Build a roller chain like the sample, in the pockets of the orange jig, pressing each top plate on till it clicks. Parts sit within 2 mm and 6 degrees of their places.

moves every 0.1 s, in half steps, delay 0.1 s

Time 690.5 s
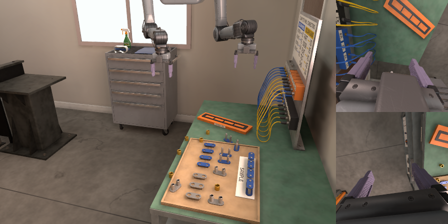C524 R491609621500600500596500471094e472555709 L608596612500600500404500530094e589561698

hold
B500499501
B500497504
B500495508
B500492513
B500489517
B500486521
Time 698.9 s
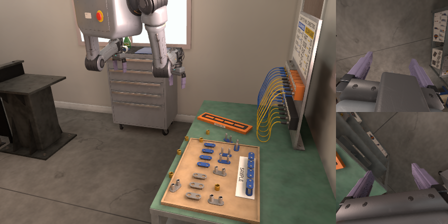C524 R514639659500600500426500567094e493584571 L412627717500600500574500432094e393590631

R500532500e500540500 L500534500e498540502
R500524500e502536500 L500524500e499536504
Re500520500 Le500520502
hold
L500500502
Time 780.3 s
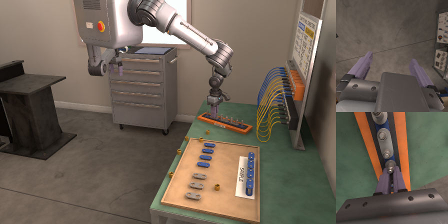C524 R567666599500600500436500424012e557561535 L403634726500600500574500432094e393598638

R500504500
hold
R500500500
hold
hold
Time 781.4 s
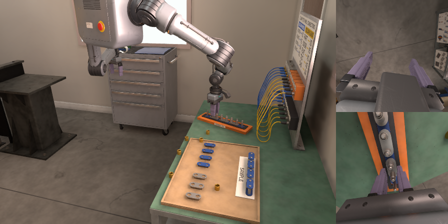C524 R567661599500600500436500423026e558559533 L403634726500600500574500432094e393598638

R482476458
R474488434
R469494418
R464498411
R464502411
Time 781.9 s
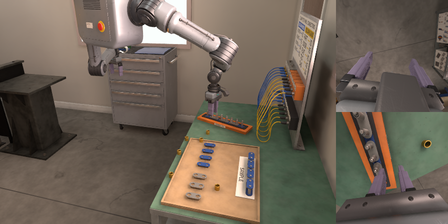C524 R560655583500600500436500424032e558552515 L403634726500600500574500432094e393598638

R467512416
R470520424
R477528441
R485534460
R490532479e498502498
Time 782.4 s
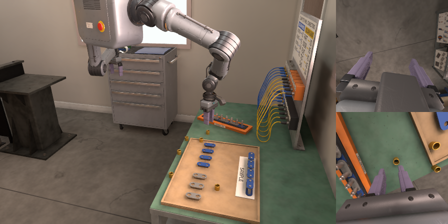C524 R553659564500600500436500424032e555546503 L403634726500600500574500432094e393598638

R497526492
R502514500
hold
hold
hold
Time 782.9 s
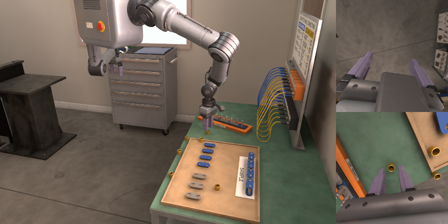C524 R552665561500600500435500424032e555547503 L403634726500600500574500432094e393598638

R500510500
R502522500
R500528500
R500524502
R500518500
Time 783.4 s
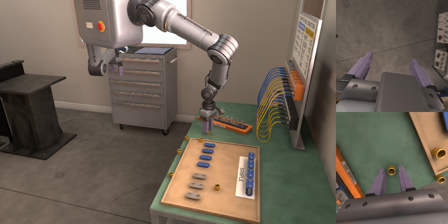C524 R552670561500600500436500424032e554550504 L403634726500600500574500432094e393598638

R502512500
R500506500
R500502500
hold
R502500500500500500468
hold
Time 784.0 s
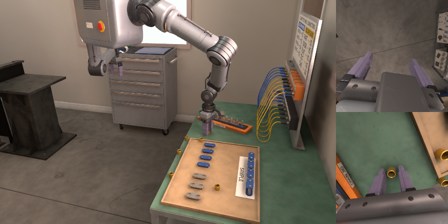C524 R552672561500600500436500424032e554552505 L403634726500600500574500432094e393598638

hold
hold
hold
hold
R500498500
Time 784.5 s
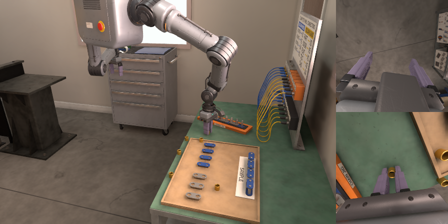C524 R552672561500600500436500424018e554551505 L403634726500600500574500432094e393598638

R500492500
R500482500
R500472500
R500466500
R500470500
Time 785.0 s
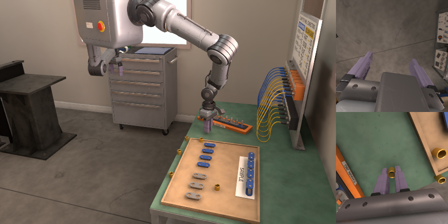C524 R552667561500600500435500424018e555548503 L403634726500600500574500432094e393598638

R500478500
R498488500
hold
hold
R507480503
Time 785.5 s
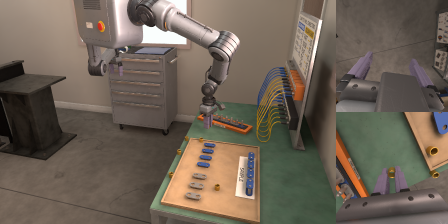C524 R552663561500600500436500424018e555546502 L403634726500600500574500432094e393598638

R518458507
R546448516
R569454524
R589468533
R598484535
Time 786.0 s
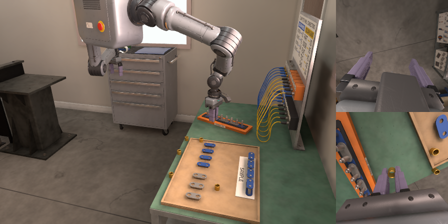C524 R561653565500600500436500424018e557542503 L403634726500600500574500432094e393598638

R598496537
R594502536
R581506530
R565508523
R546512516
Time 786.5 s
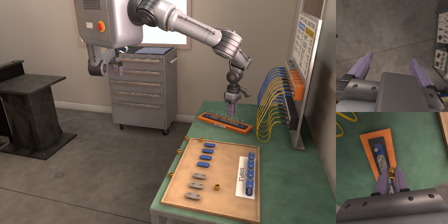C524 R587651574499600500436500424018e561547515 L403634726500600500574500432094e393598638

R528514509
hold
R502502502
hold
hold
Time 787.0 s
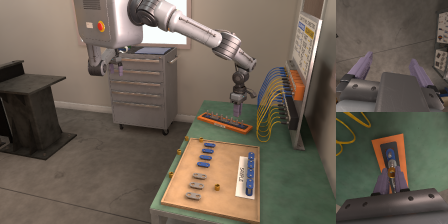C524 R594654577500600500436500424018e561549521 L403634726500600500574500432094e393598638

R500510500
R500520498
R500520498
R500516500
R500512500
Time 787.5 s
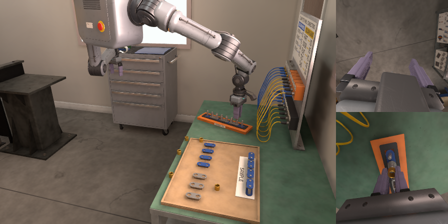C524 R594658577500600500436500424018e561551522 L403634726500600500574500432094e393598638

R500510500
R500508500
R500506500
R500504500
hold
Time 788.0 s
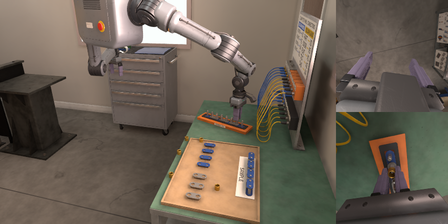C524 R594660577500600500436500424018e560552523 L403634726500600500574500432094e393598638

hold
R500508500
R500516500
R500520500
R500518502
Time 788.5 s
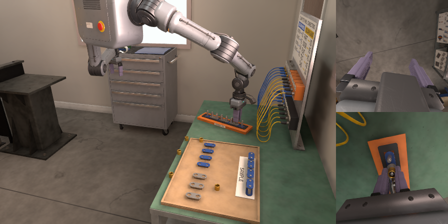C524 R594662577500600500436500424018e560553524 L403634726500600500574500432094e393598638

R500512500
R500508500500500500515
R502506500500500500512
hold
hold
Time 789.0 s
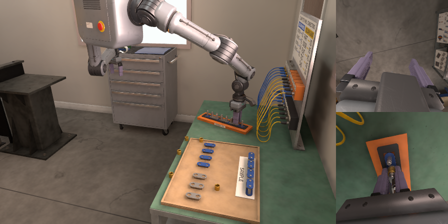C524 R594665577500600500436500424018e560555526 L403634726500600500574500432094e393598638

hold
hold
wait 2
R500488500
R500476500
R500466500
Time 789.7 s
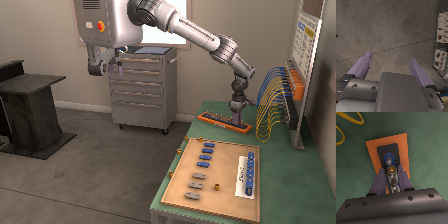C524 R594664577500600500436500424030e560554525 L403634726500600500574500432094e393598638

R498462498500500500505
R480466491500496500500
R458474481500492500500e501474459
R434484471500490500497e497472450
R416490464500488500500
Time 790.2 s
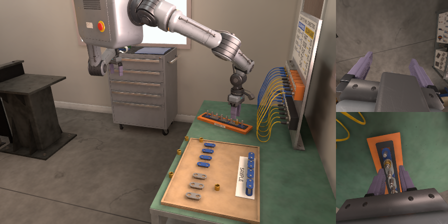C524 R589655575500600500438500422035e561549518 L403634726500600500574500432094e393598638

R408494460500488500500
R408496460500488502507
R408498460500488502500
R406500460500488500500
R405502458500488500500
